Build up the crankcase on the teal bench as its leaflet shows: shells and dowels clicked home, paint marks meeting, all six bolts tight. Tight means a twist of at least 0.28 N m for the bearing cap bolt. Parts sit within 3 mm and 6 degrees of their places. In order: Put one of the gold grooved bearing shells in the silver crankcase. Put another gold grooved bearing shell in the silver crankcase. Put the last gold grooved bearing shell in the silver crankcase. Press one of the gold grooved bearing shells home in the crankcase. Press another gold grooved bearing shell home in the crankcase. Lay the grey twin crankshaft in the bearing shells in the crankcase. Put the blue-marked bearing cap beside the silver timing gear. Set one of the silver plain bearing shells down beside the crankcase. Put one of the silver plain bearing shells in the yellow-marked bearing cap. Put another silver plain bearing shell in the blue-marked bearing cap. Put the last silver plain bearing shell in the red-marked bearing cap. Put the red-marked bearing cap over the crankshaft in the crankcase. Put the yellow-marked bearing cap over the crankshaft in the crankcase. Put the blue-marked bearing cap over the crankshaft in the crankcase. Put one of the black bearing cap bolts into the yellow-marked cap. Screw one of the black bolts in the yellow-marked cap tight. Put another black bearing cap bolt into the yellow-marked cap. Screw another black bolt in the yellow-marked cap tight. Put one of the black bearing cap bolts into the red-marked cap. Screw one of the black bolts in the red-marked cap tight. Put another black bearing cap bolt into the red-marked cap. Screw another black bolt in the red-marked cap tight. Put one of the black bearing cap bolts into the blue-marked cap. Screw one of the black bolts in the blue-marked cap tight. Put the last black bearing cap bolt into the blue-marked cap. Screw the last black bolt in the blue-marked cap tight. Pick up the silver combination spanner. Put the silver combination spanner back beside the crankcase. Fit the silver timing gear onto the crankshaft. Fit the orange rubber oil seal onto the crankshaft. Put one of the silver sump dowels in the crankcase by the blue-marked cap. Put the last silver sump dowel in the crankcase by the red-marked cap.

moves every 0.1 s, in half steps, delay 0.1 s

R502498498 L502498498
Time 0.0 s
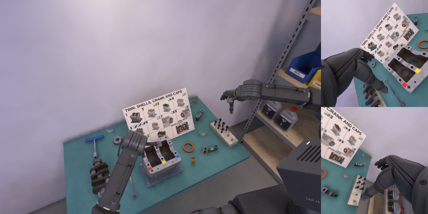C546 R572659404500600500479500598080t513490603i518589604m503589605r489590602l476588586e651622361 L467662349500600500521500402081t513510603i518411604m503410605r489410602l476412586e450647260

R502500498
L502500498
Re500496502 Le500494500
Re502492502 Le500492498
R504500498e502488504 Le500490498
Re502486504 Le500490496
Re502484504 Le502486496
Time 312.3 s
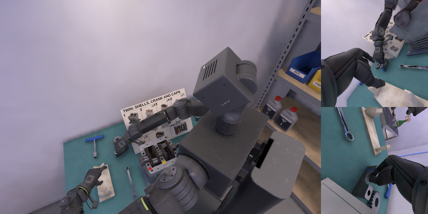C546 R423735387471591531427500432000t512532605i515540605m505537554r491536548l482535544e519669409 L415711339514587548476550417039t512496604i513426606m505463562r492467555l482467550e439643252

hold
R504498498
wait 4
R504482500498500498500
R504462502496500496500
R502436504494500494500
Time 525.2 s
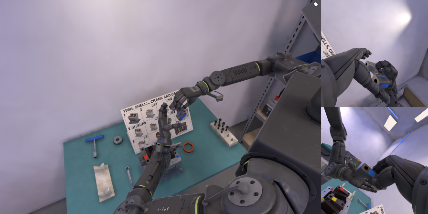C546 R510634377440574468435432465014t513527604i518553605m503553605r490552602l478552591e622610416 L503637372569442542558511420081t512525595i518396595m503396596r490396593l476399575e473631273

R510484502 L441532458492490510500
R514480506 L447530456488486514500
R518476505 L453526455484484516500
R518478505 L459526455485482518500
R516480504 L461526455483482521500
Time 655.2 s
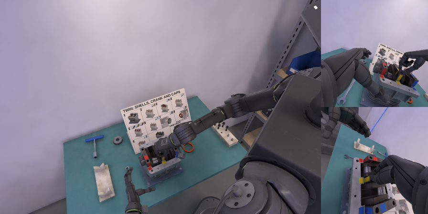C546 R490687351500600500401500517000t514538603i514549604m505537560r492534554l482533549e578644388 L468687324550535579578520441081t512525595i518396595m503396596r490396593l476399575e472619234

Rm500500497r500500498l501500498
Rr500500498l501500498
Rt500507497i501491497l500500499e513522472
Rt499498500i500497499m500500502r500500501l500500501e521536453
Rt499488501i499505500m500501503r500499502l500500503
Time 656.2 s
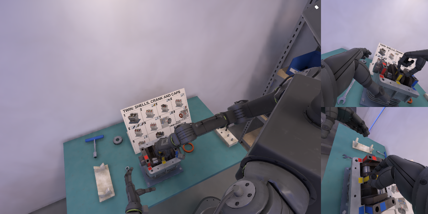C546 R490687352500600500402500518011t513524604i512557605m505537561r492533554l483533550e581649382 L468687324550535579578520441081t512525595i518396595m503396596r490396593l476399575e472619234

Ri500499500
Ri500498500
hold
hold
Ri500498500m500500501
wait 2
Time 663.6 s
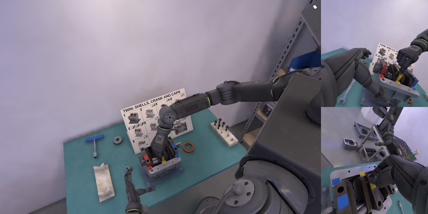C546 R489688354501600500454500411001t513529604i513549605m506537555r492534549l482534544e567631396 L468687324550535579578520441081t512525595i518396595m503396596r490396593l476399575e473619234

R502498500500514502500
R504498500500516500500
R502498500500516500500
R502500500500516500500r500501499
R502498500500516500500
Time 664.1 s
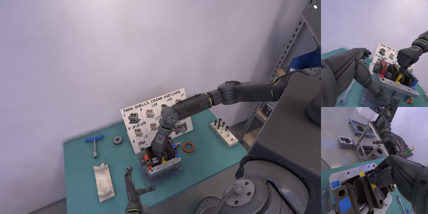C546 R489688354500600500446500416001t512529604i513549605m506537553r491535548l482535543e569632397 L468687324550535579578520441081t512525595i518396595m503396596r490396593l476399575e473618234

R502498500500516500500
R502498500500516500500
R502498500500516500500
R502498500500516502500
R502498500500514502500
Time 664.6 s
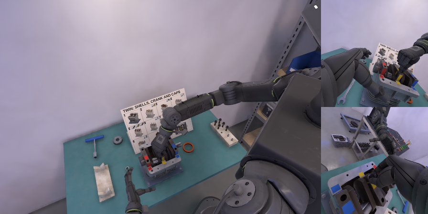C546 R489688354501600500436500423001t510529604i514549605m506537553r492536547l482535543e570633397 L468687324550535579578520441081t512525595i518396595m503396596r490396593l476399575e472619234

Rt509534481
hold
R502498502500502500500
hold
hold
Rt510534481i506469481
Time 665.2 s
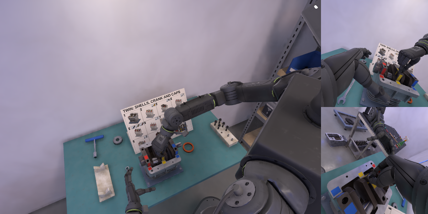C546 R489688354500600500431500427001t510529604i514549605m506537553r491536547l482535543e572633398 L468687324550535579578520441081t512525595i518396595m503396596r490396593l476399575e472619234

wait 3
Rt511534480
hold
R502498500500508500500
R502498500500516500500
R502498500500522500500
R502498500500524500500
R502498500500524500500
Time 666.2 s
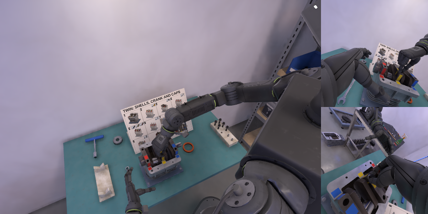C546 R489688354500600500428500431001t511530604i514549605m506537553r491536547l482535543e573634398 L468687324550535579578520441081t512525595i518396595m503396596r490396593l476399575e472619234

R502498500500524500500
R502498500500524502500t513534480i506469481
R502498502500526502500
R502498502500524500500
R502498502502524500500
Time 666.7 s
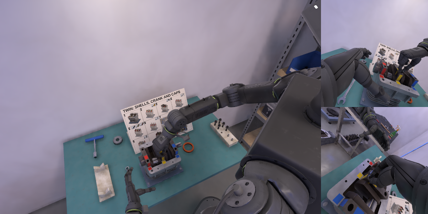C546 R489688354500600500416500445001t509530604i514549605m506537553r492536547l482535543e575636397 L468687324550535579578520441081t512525595i518396595m503396596r490396593l476399575e472619234

R502498502502524500500t515535479
R502498502500526500500
R502498502500520500500
hold
hold
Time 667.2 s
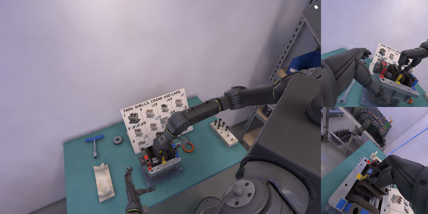C546 R489688354500600500408500460001t509530604i514549605m506537553r491536547l482535543e577639395 L468687324550535579578520441081t512525595i518396595m503396596r490396593l476399575e472619234

hold
Rt517535479
hold
hold
hold
hold
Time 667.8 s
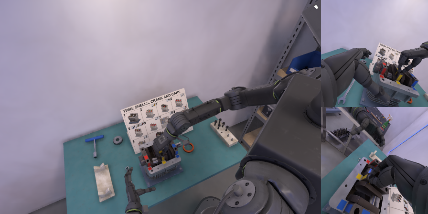C546 R489688354500600500408500461001t509530604i515549605m506537553r491536547l482535543e577639395 L468687324550535579578520441081t512525595i518396595m503396596r490396593l476399575e472619234

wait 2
R502498502500506500500
R502498502500512500500
R502498502500516500500
R502498502500518500500
R502500502500520500500
R502500502500520500500e502508492
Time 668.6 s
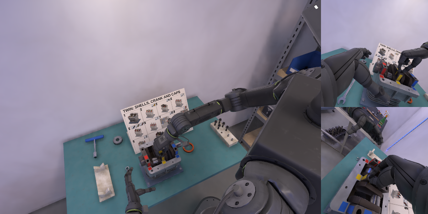C546 R489688354500600499405500469001t509530604i515549605m506537553r492536547l482535543e578640394 L468687324550535579578520441081t512525595i518396595m503396596r490396593l476399575e472619234

R502498502502520500500
R502498502502520500500
R504498502500520500500
R504498502500520500500
R502498502500520500500
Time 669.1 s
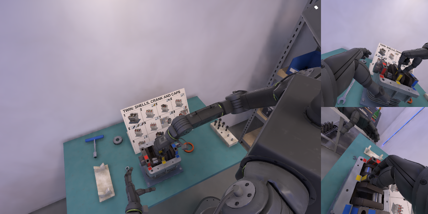C546 R489688353500600500402500482001t508530604i515549605m506537553r492536547l482535543e579642392 L468687324550535579578520441081t512525595i518396595m503396596r490396593l476399575e472619234

R502498502502520500500
R504498502502520500500
R504498502500520500500
R504498502500520500500
R504498504500520500500
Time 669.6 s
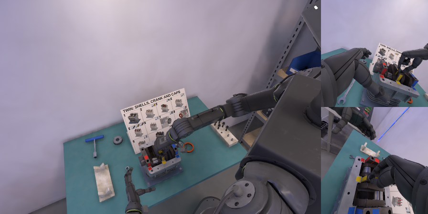C546 R489688353500600500400500494000t506530603i515548605m506537553r492536547l482535543e579645389 L468687324550535579578520441081t512525595i518396595m503396596r490396593l476399575e472619234

R504498504502520500500
R504498504502518500500
R504498504502518500500
R504498504500518500500
R504498504500514500500
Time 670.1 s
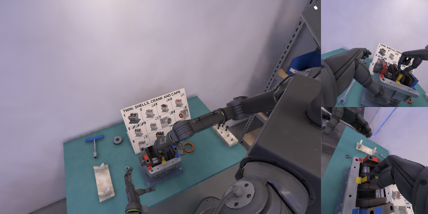C546 R488688353500600500400500508000t504530603i515547605m506537553r491536547l482535543e580647386 L468687324550535579578520441081t512525595i518396595m503396596r490396593l476399575e472619234

hold
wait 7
R504498502500500500500
hold
hold
hold
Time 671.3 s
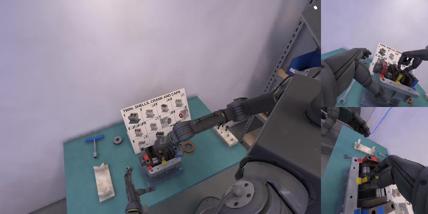C546 R488688353500600499401500511000t504531603i515547604m506537553r492536547l482535543e580648385 L468687324550535579578520441081t512525595i518396595m503396596r490396593l476399575e472619234

Rt519533482i504472483
Rt511515495i501487494
Rt500499500i500501500
R504498502
Rt501498500i499501500
Rt501498500i499501500
Rt501496500i500502499
Rt505491501i499508500m500499504r500500503l500500502
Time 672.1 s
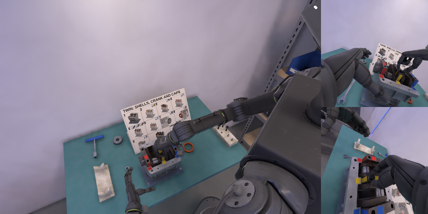C546 R488688353500600499401500512003t503528603i515551605m506537553r492536547l482535543e580648385 L468687324550535579578520441081t512525595i518396595m503396596r490396593l476399575e472619234

Rt507493501i498509500m500500505r500499503l500499503
Rt507496501i498506500m500500506r500498506l500498505
Rt505500501i499500500m500500505
Rm500500504r500500503l500500502
Rr500500502l501500501
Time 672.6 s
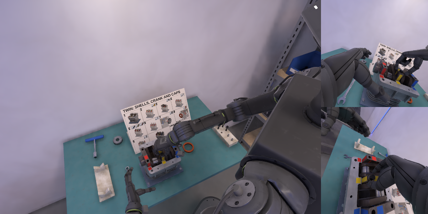C546 R488688353500600499401500512015t510520604i513559605m506537559r492534552l482533547e580648385 L468687324550535579578520441081t512525595i518396595m503396596r490396593l476399575e472619234

Rt501500500i499500500r500500502l501500502
Rm500500501
R504494502500496500500l500500501
R504486504502490500500
R504472504502482500500
R502462502500474500500
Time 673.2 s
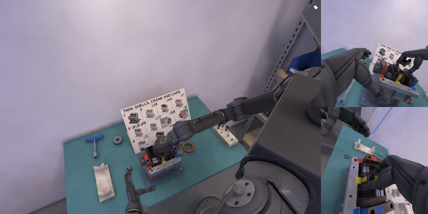C546 R489687353500600500400500510014t512521605i512558605m506537562r492534555l482533550e580647385 L468687324550535579578520441081t512525595i518396595m503396596r490396593l476399575e472619234

R502458500500468500500
R502460500500468500500
R502466498500474500500
R502474500500482500500
R504484500500488500500
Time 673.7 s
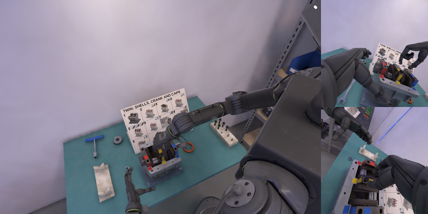C546 R488680354500600501401500490014t512521605i512558605m506537562r492534555l482533550e578643391 L468687324550535579578520441081t512525595i518396595m503396596r490396593l476399575e472619234

hold
R504496500
hold
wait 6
R506498502
R518498509500496500500
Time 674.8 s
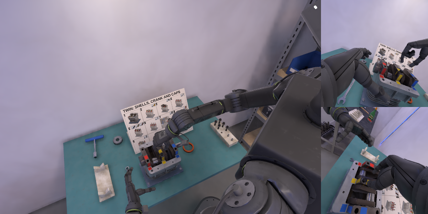C546 R488678354500600501401500485014t512521605i512558605m506537562r492534555l482533550e578641392 L468687324550535579578520441081t512525595i518396595m503396596r490396593l476399575e472619234

R537498521500492500500
R563496538500488500500
R584494552500484500500
R598494561498482500500
R602494565498480500500
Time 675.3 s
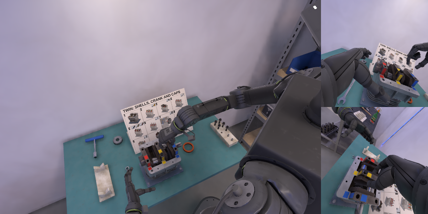C546 R496677359500600501402500479014t512521605i512558605m506537562r492534555l482533550e586640398 L468687324551535579578520441081t512525595i518396595m503396596r490396593l476399575e472619234

R604494565500478500500
R604494565500478498500
R604494563500478498500
R602498565498480498500
R602504565498484500500
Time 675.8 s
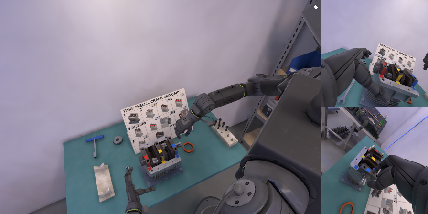C546 R517676372500600501406500465014t512521605i512558605m506537562r492534555l482533550e608630408 L468687324550535579578520441081t512525595i518396595m503396596r490396593l476399575e472619234

R602514565498486500500
R600524561
R600532559
R596538557
R596540557
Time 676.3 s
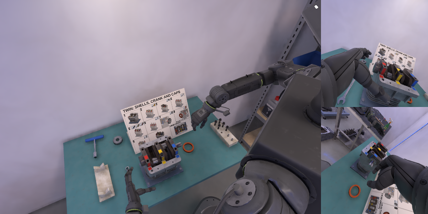C546 R538680385499600500410499456014t512521605i512558605m506537562r492534555l482533550e628616412 L469687324550535579578520441081t512525595i518396595m503396596r490396593l476399575e472619234

R594544557
R594546557
R594546557
R594544557
R594544557
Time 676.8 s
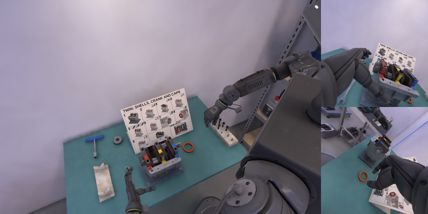C546 R557689397500600499410499456014t512521605i512558605m506537562r492534555l482533550e639606410 L469687324550536579578520441081t512525595i518396595m503396596r490396593l476399575e472619234

R594546557
R594546559
R592544559
R592544559
R590546557502500500500
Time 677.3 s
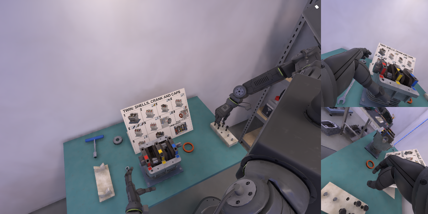C546 R576698409500600499410500456014t512521605i512558605m506537562r492534555l482533550e645601408 L469687324550536579578520441081t512525595i518396595m503396596r490396593l476399575e472619234

R584558552
R571570544e492542492
R549578529
R526576515
R512564504
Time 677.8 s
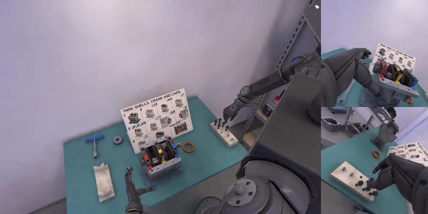C546 R592711420500600499410499457014t512521605i512558605m506537562r492534555l482533550e645607406 L469687325550536579578520441081t512525595i518396595m503396596r490396593l476399575e472619234

R504548498
R502534498
R502526496
R502520498
R502516498
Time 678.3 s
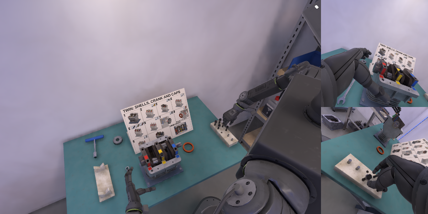C546 R593721421500600500410500456014t512521605i512558605m506537562r492534555l482533550e642617404 L469687325550536579578520441081t512525595i518396595m503396596r490396593l476399575e472619234

R502512498
R500510498
hold
hold
hold
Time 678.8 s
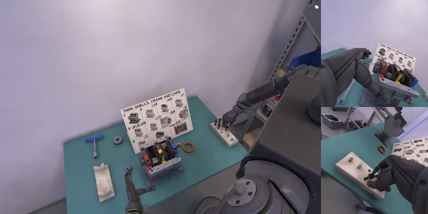C546 R593724420500600500410500456014t512521605i512558605m506537562r492534555l482533550e640619403 L469687325550536579578520441081t512525595i518396595m503396596r490396593l476399575e472619234

hold
hold
hold
R500498498
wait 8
R500500496t500505500i500496500
R498500494
Rt500505500i500496500
Rt500505500i500496500
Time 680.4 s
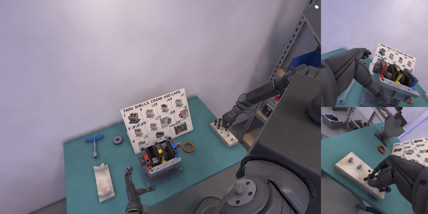C546 R593724420500600500410500456008t512525605i513555605m506537562r492534555l482533550e640619403 L469687325550536579578520441081t512525595i518396595m503396596r490396593l476399575e472619234

Rt500505500i500496500
Rt500505500i500495500
Rt500502499i500497499
Rt501508497i501492497m500500499r500500499l500500499
Rt501513495i502487495m500500497r500500497l500500498
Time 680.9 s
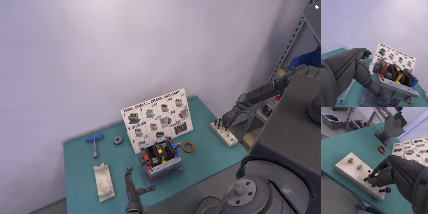C546 R592724420500600500410500456004t512528605i513552605m506537562r492534555l482533550e640619403 L469687324550536579578520441081t512525595i518396595m503396596r490396593l476399575e472619234

Rt502515494i503487495l501500498
Ri502487495m500500497l501500498
Ri502486495m500500497r500500498l501500498
Rt502514495r500500498l500500498
Rm500500497r500500498l500500498
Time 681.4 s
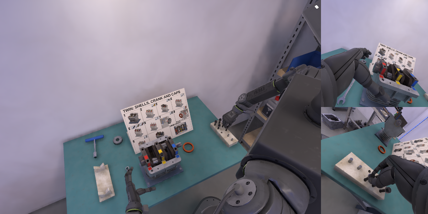C546 R592724420500600500410500456002t513530604i513551605m506537558r492534552l483533547e640619403 L469687325550536579578520441081t512525595i518396595m503396596r490396593l476399575e472619234

R502494498
R502488498m500500498r500500498l500500498
R502476498m500500498
R502466498
R502462498m500501498r500501498l500501499
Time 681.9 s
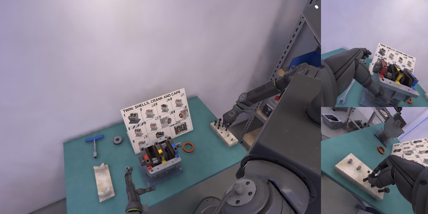C546 R592722420500600500410500456002t513529604i513551605m506537554r492534549l482533544e641618404 L469687325550536579578520441081t512525595i518396595m503396596r490396593l476399575e472619234

R502462500
R500460500
R500452500
R498434498
R496414496
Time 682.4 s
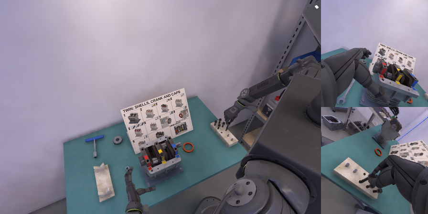C546 R592714420500600500410500456002t513530604i513551605m506538553r492535548l482534543e644610405 L469687325550536579578520441081t512525595i518396595m503396596r490396593l476399575e472619234

R486400492
R469396483
R449402473
R433412466
R421422462498498500500
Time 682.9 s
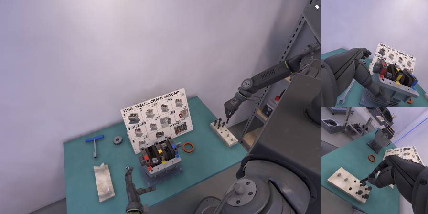C546 R587694417500600501410501456002t513530604i513551605m506538553r492535548l482534543e648595407 L469687325550536579578520441081t512525595i518396595m503396596r490396593l476399575e472619234

R415428461
R413430459
R413432457500498502500
R411434457500498502500
R409438455500496502500
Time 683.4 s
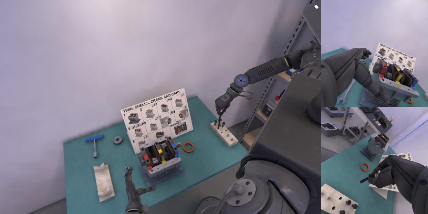C546 R569679409501600500411501455002t513530604i513551605m506538553r492535548l482534543e647592408 L469687325550536579578520441081t512525595i518396595m503396596r490396593l476399575e472619234

R405446455e464548515
R401458453500496500500
R399466453500496500500
R397472451500496502500
R396474449500496502500
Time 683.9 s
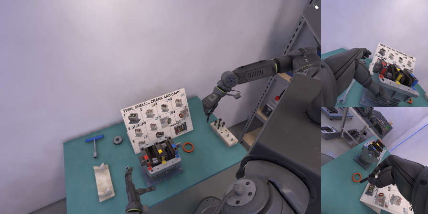C546 R551671401501600500412501453002t513530604i513551605m506538553r492535548l482534543e640602411 L469687324550536579578520441081t512525595i518396595m503396596r490396593l476399575e472619234

R396476449500494502500
R396476449
R394476449500494502500
R394478449t501513496r500501499l500501500e386548503
R394480449500496500500
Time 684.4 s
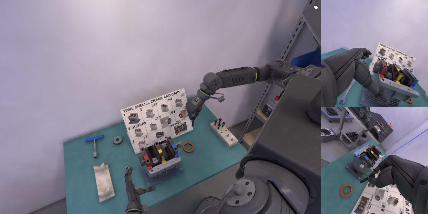C546 R527665390500600500414500449002t513530604i513551605m506538553r492535547l482534543e621618413 L469687324550536579578520441081t512525595i518396595m503396596r490396593l476399575e472619234

R396486449500496500500
R396492449
R396498449502498502500
R397504451502498502500
R395508451
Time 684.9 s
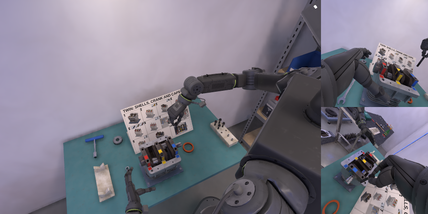C546 R505664379501600500415501447002t513529604i513551605m506538553r492535547l482535543e597625411 L468687324550536579578520441081t512525595i518396595m503396596r490396593l476399575e472619234

R395510451
R403516455
R417522460
R441530472
R469532483
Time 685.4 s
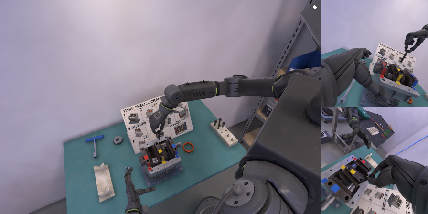C546 R485667371501600500415501447002t513529604i513551605m506538553r492535547l482535543e575629404 L468687324550535579578520441081t512525595i518396595m503396596r490396593l476399575e473619234

R492528494
R502518500
hold
hold
hold
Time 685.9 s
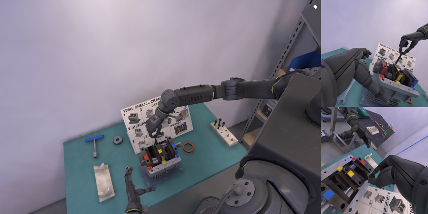C546 R481671369500600500415500447002t513529604i513551605m506538553r492535547l482535543e572630400 L468687324550535579578520441081t512525595i518396595m503396596r490396593l476399575e473618234

hold
hold
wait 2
R506498502
hold
hold
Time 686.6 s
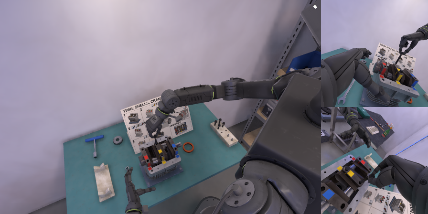C546 R481672369500600500415500447002t513529604i513551605m506538553r492535547l482535543e572630400 L468687324550535579578520441081t512525595i518396595m503396596r490396593l476399575e473619234

hold
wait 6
R504502500
R504506498
R504508498
R504506498
